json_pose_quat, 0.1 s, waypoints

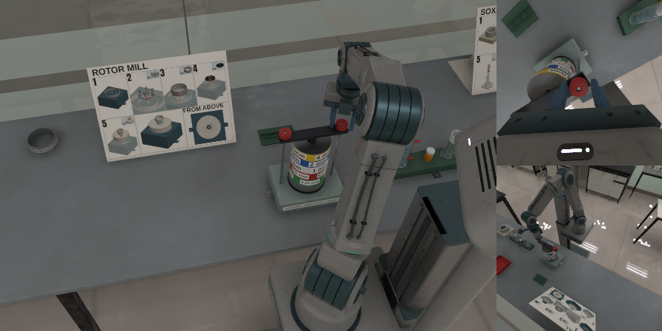R -96 -422 272, -1 0 -100, -89 45 1, 41. Base. Camera 333 424 1238, -12 -61 -78, -98 20 0
{"arm": {"position": [-0.096, -0.422, 0.272], "rotation": [0.003, 0.523, -0.853, -0.002], "gripper": 0.041}, "base": [0.000, 0.000, 0.000]}

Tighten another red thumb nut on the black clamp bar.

{"arm": {"rotation": [0.003, 0.480, -0.877, -0.002]}}
